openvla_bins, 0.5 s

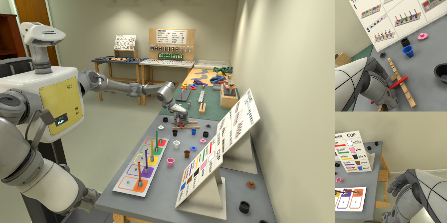R -211 183 465, -12 38 92, 76 63 -16, 47, tips 13 19 134, 25 82 136, 7 82 135, -10 43 71. L 81 89 1218, -1 91 40, -100 1 -4, 0, tips 18 -40 122, 19 -60 125, 6 -47 80, -11 -43 72. Base. Camera 579, 1 -92 -40

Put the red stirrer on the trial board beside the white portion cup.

128 128 128 128 128 128 115 128 128 128 128 128 128 128 128 128 128 128 128 128 122 126 128 128 128 0 128 126 126 129 129 126 128 128 124 128 127 124 128 128 128
